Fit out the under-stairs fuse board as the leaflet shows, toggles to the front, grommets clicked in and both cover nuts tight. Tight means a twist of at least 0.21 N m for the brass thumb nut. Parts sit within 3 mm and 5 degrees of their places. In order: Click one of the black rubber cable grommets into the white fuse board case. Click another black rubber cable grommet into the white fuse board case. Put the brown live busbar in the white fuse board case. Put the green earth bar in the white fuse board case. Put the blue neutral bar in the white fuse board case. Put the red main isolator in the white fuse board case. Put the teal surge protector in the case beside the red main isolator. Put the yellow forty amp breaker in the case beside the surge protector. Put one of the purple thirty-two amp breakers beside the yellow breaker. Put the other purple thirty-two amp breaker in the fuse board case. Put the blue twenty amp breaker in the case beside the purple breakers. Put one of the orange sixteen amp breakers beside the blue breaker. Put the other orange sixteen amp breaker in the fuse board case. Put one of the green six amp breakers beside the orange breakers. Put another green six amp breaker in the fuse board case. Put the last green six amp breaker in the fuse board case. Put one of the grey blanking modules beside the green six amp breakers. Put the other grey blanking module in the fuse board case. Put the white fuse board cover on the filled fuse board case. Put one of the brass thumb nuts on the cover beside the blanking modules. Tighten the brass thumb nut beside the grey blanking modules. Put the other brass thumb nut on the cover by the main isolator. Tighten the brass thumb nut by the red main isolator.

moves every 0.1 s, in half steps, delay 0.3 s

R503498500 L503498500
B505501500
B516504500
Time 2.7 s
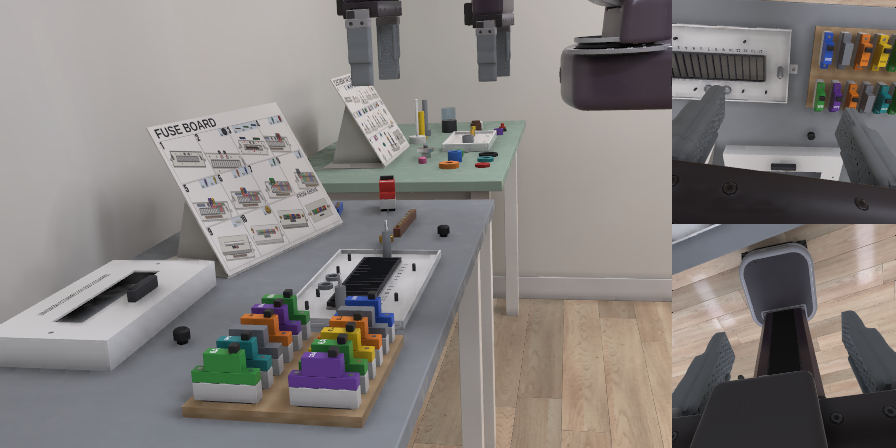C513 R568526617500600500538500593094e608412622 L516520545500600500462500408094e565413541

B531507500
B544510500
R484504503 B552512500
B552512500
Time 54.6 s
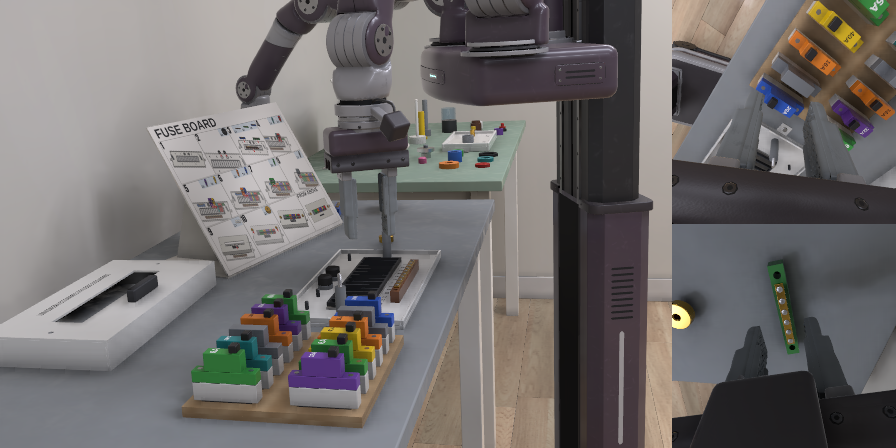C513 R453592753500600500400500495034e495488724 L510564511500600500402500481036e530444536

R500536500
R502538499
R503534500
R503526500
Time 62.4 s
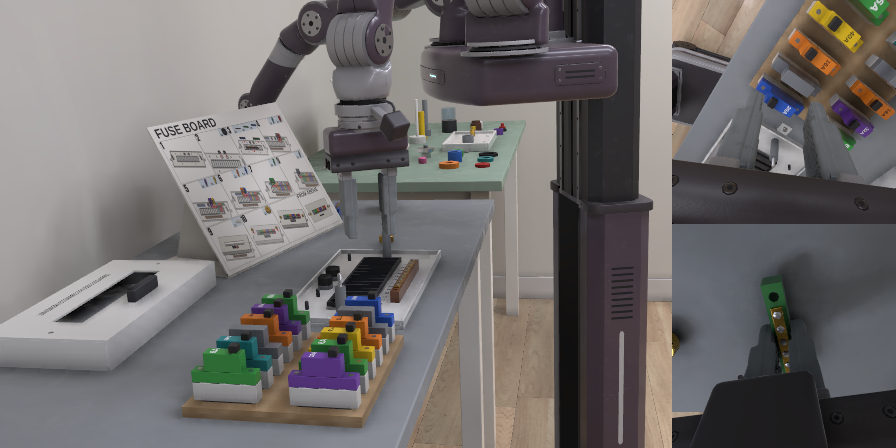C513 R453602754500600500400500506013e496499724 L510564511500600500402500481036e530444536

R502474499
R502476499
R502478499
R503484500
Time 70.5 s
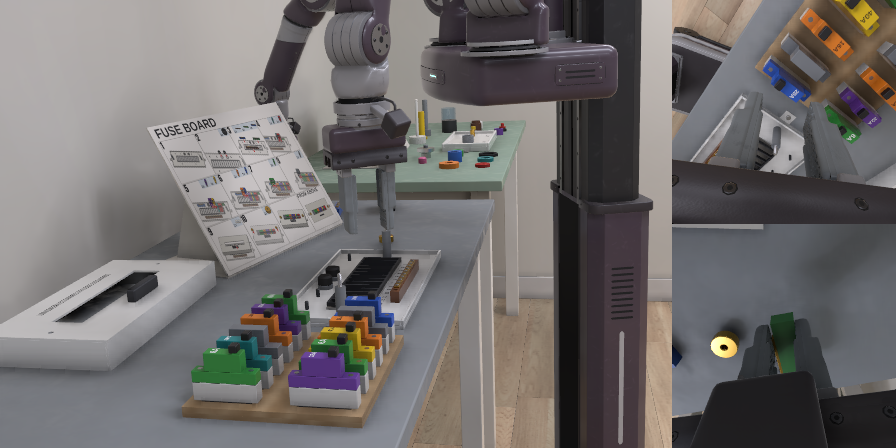C513 R463595750499600500405499531020e498482725 L510564519501600503403502474036e528443539

R517498501500530500500 L502500557507488496500
R516498500500530500500 L503500555507488496500
R516498500500528500500 L502500554506486498500
R517496498500528500500 L502500557507486496500
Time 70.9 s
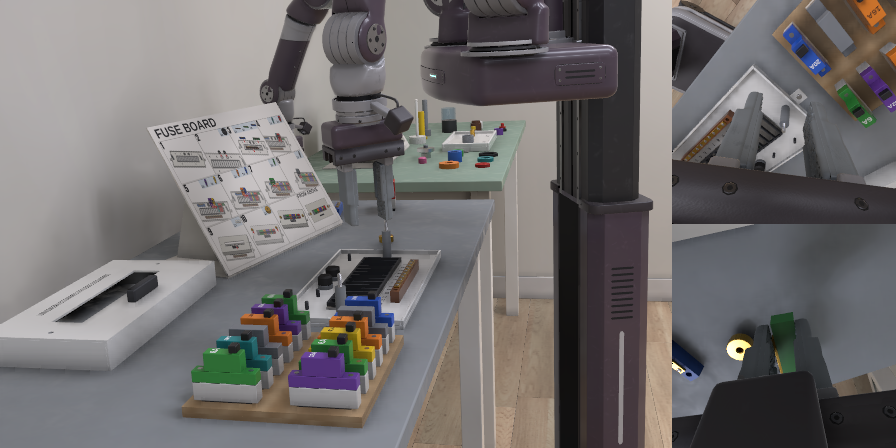C513 R466595750499600500414499551020e499480726 L510563531503600507407505465036e526441544

R517498498500528500500 L501498555507486496500
R517498498500530500500 L502496557507488496500
R517498498499530498500 L503496555506488498500
R517498498499528498500 L503498555507486496500
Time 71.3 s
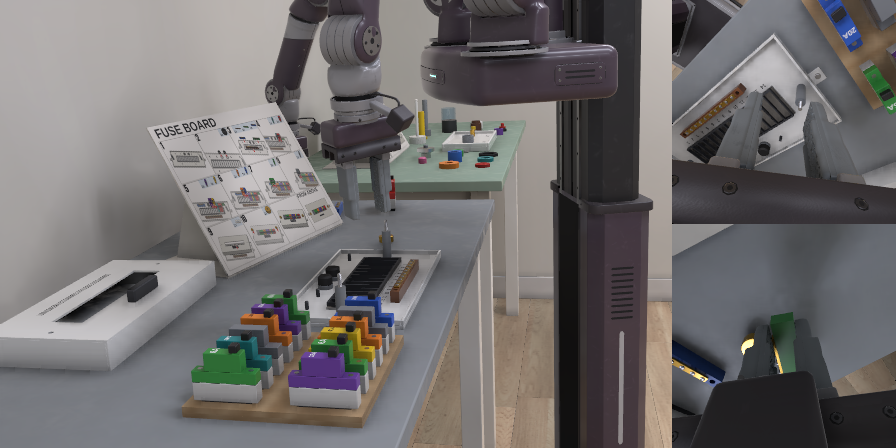C513 R470595750499600500426499568020e500479727 L510564543505599511411509456036e524440549

R516498497500528500500 L503498555507486496500
R514496495500528500500 L505498557506488495500
R516496494500530500500 L505498557506488495500
R517498495500530500500 L502496557507486496500
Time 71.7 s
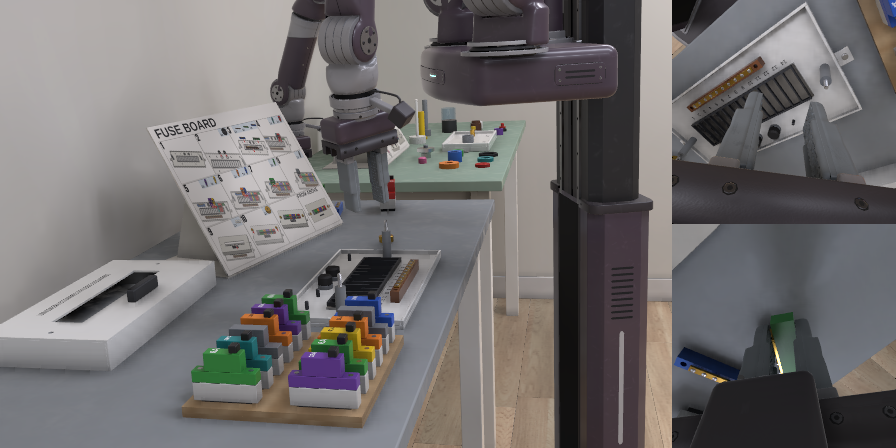C513 R473595750499600500445500583020e501477728 L510563556507598516416515447036e521439556

R517498495500530500500 L502496557507486496500
R517498493500530500500 L505498557506486495500
R516498491500528500500 L502498554506488495500
R516498491500528500500 L502500554507488496500
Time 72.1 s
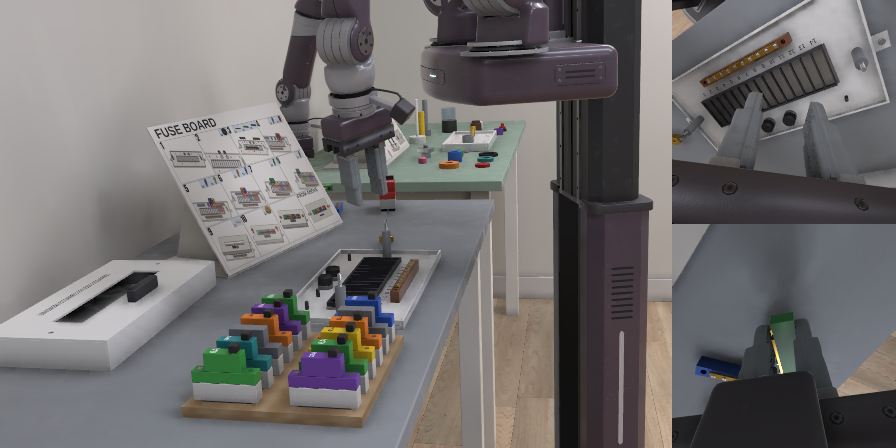C513 R476595749499600500464500593020e502476728 L511563568509597520423520440036e519439563

R519498491500528500500 L501500555507488496500
R520496493500528500500 L502498554506488495500
R520496490499530498500 L501498555506488495500
R522498489499530498500 L501502555509488495500
